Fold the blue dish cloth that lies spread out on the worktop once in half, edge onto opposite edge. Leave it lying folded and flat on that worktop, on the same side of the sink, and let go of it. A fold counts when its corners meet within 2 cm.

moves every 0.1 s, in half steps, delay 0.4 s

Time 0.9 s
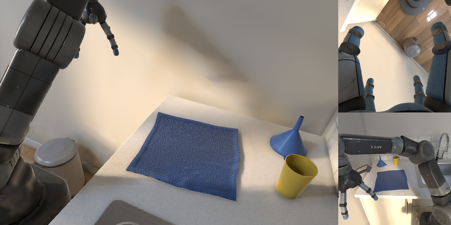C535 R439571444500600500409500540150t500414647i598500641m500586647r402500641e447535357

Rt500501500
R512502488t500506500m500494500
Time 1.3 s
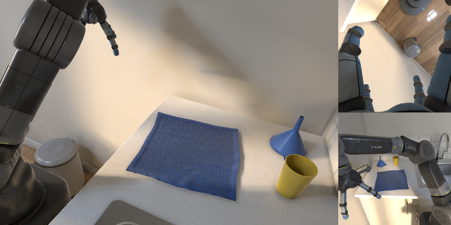C535 R439571444500600500409500540150t500414647i612500631m500586647r388500631e447535357

R576514428t500509500m500490500
R588516415500496500500t500507500m500489500
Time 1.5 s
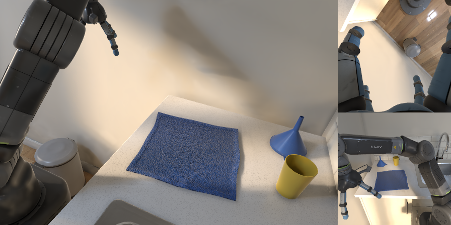C535 R439571444500600500409500540150t500415647i614500629m500585647r386500629e447535357

R592518411t500505500m500489500e532518414
R594518411498496499500t500505500m500489500e532524418
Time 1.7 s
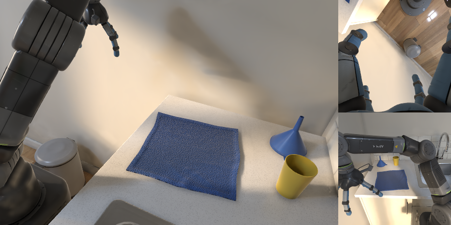C535 R442571441500600500408500540139t500423647i614500629m500577647r386500629e448535355

R594520411497496501500t500506500m500489500
R594520411t500507500m500489500
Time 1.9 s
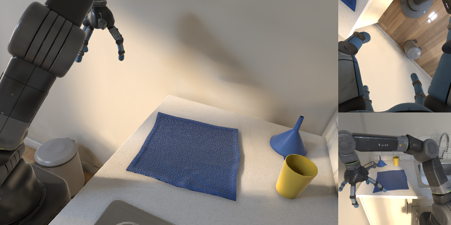C535 R449572435500600500408500539128t500428647i614500629m500572647r386500629e450535349

R594522411500496500500t500508500m500489500
R592522411t500508500m500489500e517532429
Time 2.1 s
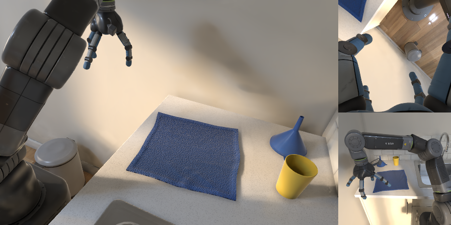C535 R457574427500600501408500539117t500432647i614500629m500565647r386500629e452537340

R592524411t500508500m500488500e517534433
R591526412498498499500t500508500m500488500e515536439
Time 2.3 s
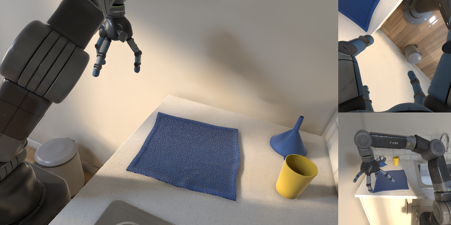C535 R466576419500600500407500537107t500435647i614500629m500558647r386500629e455539333

R593526413498496499500t500507500m500487500e506528444
R593526413t500510500m500487500e489512450
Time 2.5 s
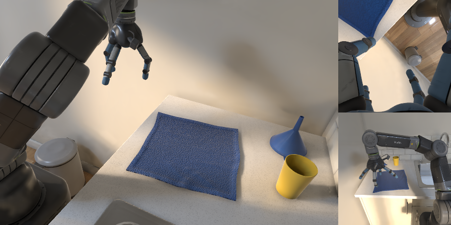C535 R474578411500600500407500536095t500440647i614500629m500552647r386500629e457541327

R594528411500496500500t500512500m500487500e487510453
R591530412t500513499m500487499e494516458
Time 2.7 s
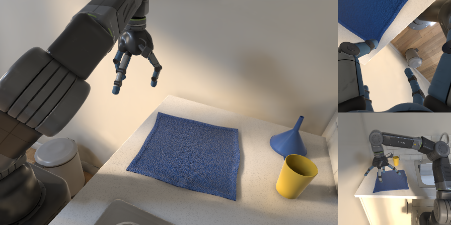C535 R482580403500600501407500536084t500445647i614500629m500545647r386500629e458545320

R591532412500496500500t500513499m500488499e505528461
R590532414t500513500m500494500e509532467
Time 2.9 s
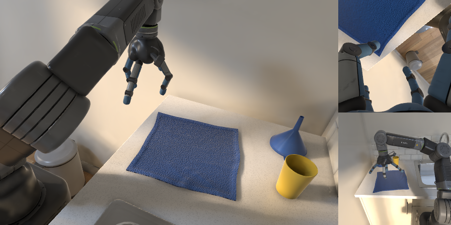C535 R490582395500600500406500534072t500450647i614500629m500538647r386500629e459548315

R591534412t500512500m500496500
R590536414498498499500t500512500m500498500
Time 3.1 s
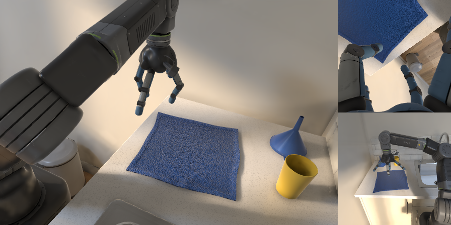C535 R499585387500600500406500533056t500458647i614500629m500530647r386500629e458548311

R590538414498496499500t500503498i500500501m500491497r500500501
R588542415t500512494i498500502m500479489r502500502
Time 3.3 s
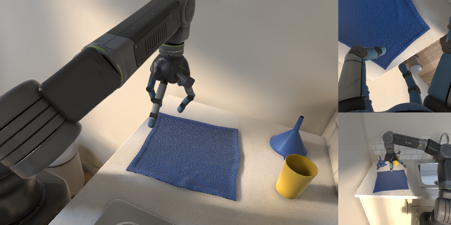C535 R507587379500600500405500532041t500466646i614500629m500523647r386500629e458551307

R588546415501496498500t500501500i501500500m500499500r499500500
R587550417t500508498i497500502m500493497r503500502
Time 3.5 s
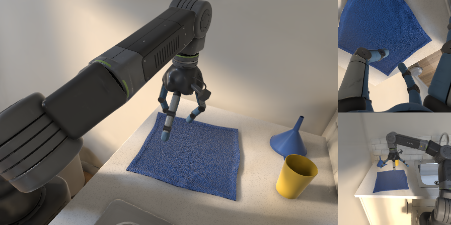C535 R515590371500600500405499532032t500474647i614500629m500522647r386500629e459554304

R586556419501496498500t500512495i494500505m500488493r506500505
R572556431t500497502i501500499m500507503r499500499
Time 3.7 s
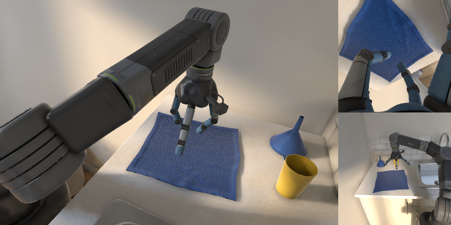C535 R523594364499600500405499531024t500477645i615500629m500517645r385500629e460556303

R556550445498498499500t500493504m500513506
R534536466
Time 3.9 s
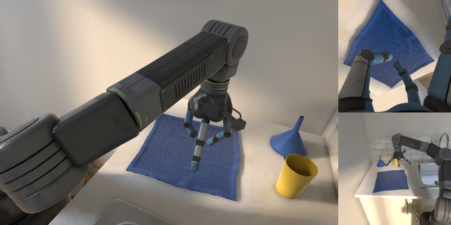C535 R530598356500600500405500530013t500482644i614500630m500511643r386500630e461559301

R518518484
hold
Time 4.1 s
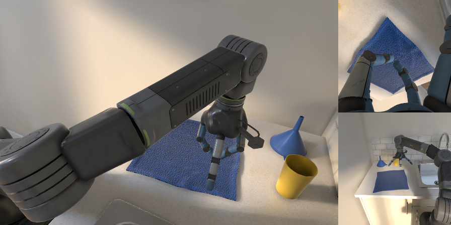C535 R538603349500600501404499529000t500489641i611500632m500504639r389500632e463563300

hold
hold
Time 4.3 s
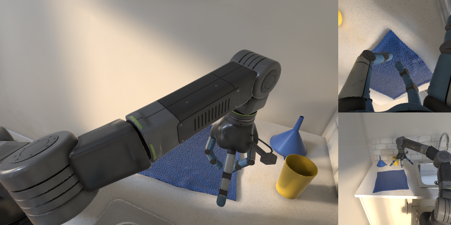C535 R542607344500600500404500528018t500481646i613500630m500515645r387500630e465566300

R506522490
R515546480
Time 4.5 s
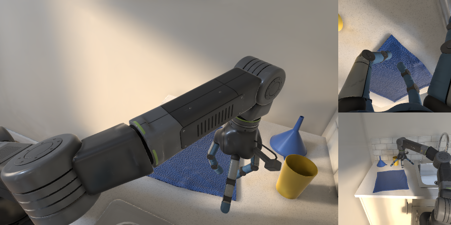C535 R544609343500600500404500528023t500480646i614500629m500519647r386500629e466567300

R516564477500498500500
R512562481
R507550488
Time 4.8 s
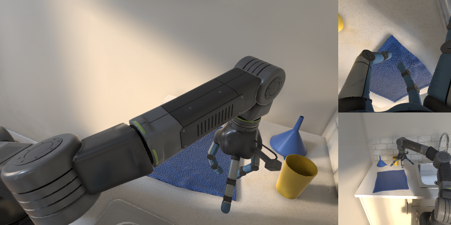C535 R544609343500600500404500528024t500480646i614500629m500520647r386500629e466567300

R502536494
R500518500
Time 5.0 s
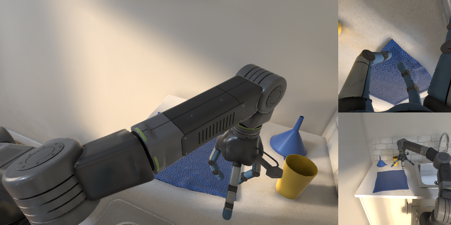C535 R545614341500600500404500528024t500480646i614500629m500520647r386500629e466569299

hold
hold
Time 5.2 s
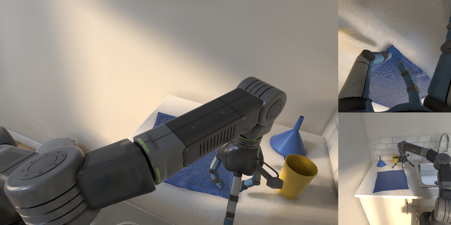C535 R546619339500600500404500527024t500480646i614500629m500520647r386500629e466571298

R500500500
hold
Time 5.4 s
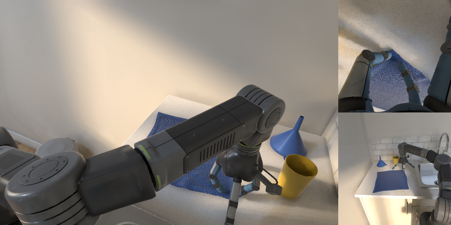C535 R547622339500600500404500527024t500480646i614500629m500520647r386500629e467573297

hold
R500504500
R500508500
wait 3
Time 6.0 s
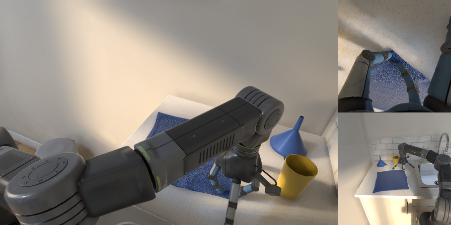C535 R546622339500600500404500527024t500480646i614500629m500520647r386500629e466573297

R497504501t500504500m500497500
R493506501t500511495i498500502m500484492r502500502
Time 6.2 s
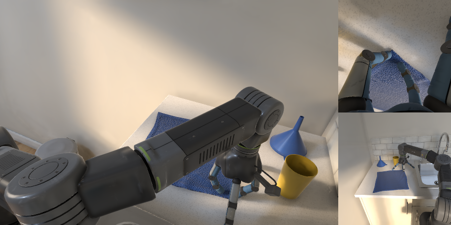C535 R546623339500600500404500527024t500480646i614500629m500519647r386500629e466573297

R490504502t500522487i495500505m500469480r505500505
R490504502t500528480i494500505m500461468r506500505
R490500504t500521485i494500505m500470475r506500505
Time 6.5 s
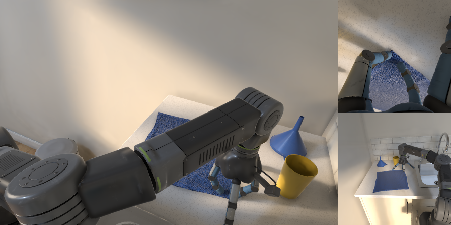C535 R546623339500600500404500527023t500480646i614500629m500519646r386500629e467573297

R490500502i494500505m500471476r506500505
Ri493500505r507500505
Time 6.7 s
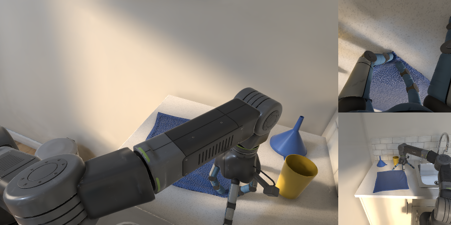C535 R546624339500600500404500527007t500487644i614500630m500511643r386500630e466573296

Ri493500505r507500505
Rr506500504
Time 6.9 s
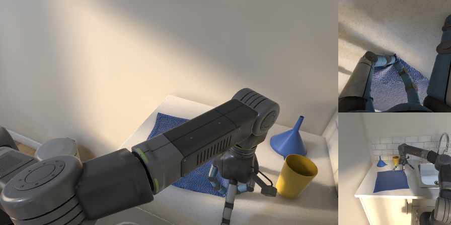C535 R545624340500600500404500527000t500491641i610500633m500507641r390500633e466573295

R499498502i494500503r506500504
R497482501
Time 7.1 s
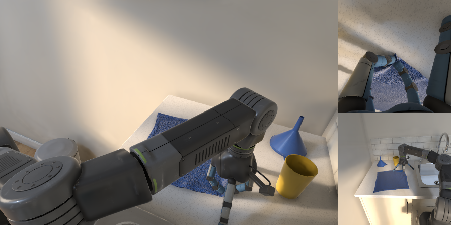C535 R544624340500600500404500527000t500491642i607500636m500507641r393500636e465573295

R492464503i496500503
R479442504i494500503r501500500
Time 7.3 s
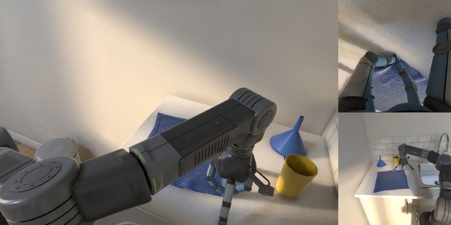C535 R544624340500600500404500527000t500491642i602500639m500507641r398500639e465573295

R462428508i496500502
R436420514i500500499
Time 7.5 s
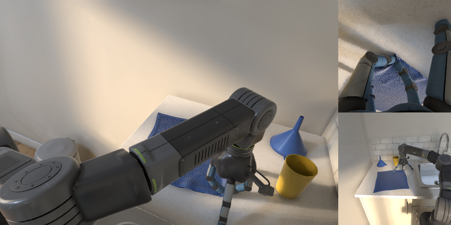C535 R544624340500600500404500527000t500491642i599500641m500507641r401500641e465573295

R415422521i499500500r503500501
R408440522i497500501r505500502
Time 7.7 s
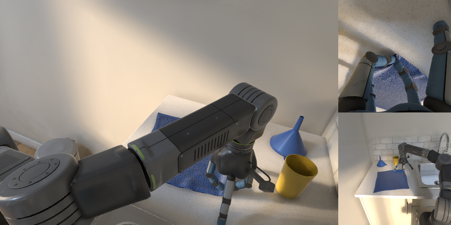C535 R543620340500600500404500527000t500491642i598500642m500507641r403500642e465572295

R416460519i495500502r505500502
R424476516r505500502
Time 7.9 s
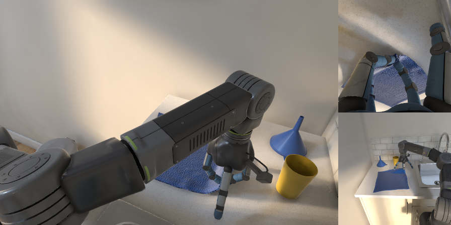C535 R539613341500600500404500528000t500491642i593500644m500507641r403500642e463569295

R433482515e470490479
R454488511
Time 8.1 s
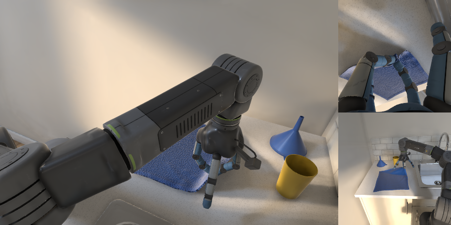C535 R532606343501600500404501527000t500491642i594500643m500507641r405500643e459565293

R478494506
hold
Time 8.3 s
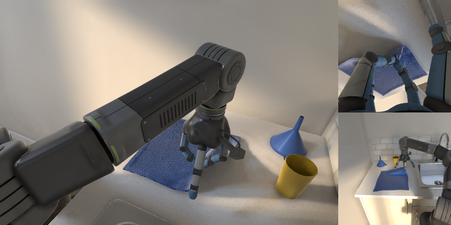C535 R524603345501600500404501527000t500491642i591500645m500507641r408500644e455562290

hold
hold
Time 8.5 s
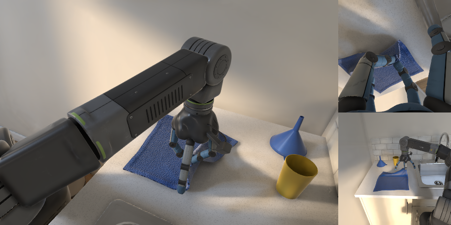C535 R518602346501600500404501527000t500491642i590500645m500507641r410500645e452560288

hold
R476502505500502500500
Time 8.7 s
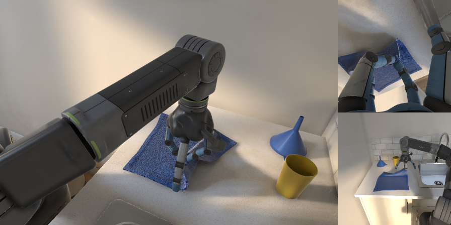C535 R517601346501600500404501527000t500491642i590500645m500507641r410500645e450560287

R450504511
R428506516500504500500
R424510516
R412522519502506501500e460502470
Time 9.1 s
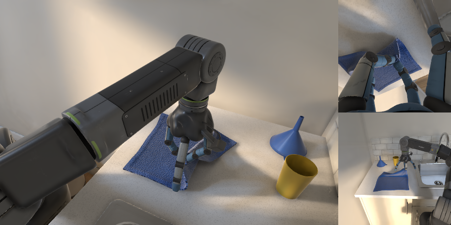C535 R517601346500600500404500527000t500491642i590500645m500507641r410500645e451560287

R400540521502506501500e458508465
R405558521499508502500e462512467
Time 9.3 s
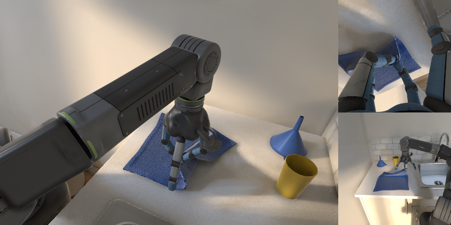C535 R513601347500600500404500528000t500491642i590500645m500507641r410500645e449560286

R421568517499508502500e470512472
R448568511499508502500e483514480
